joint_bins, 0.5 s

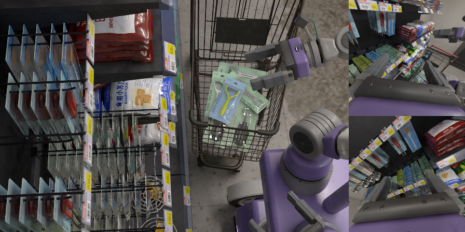R joints 54 -64 1 130 56 66 131, 237 -250 1410, 95 10 -30, -3 -92 -39, 94. L joints -25 -45 -5 129 34 49 121, 233 88 1412, 51 -82 -25, -85 -52 -3, 94. Torso joints 285. Camera 448 274 2379, -2 -39 -92, -100 5 0

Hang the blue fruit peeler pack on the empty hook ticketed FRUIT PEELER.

129 128 128 127 128 129 128 255 128 128 128 127 128 128 129 255 91
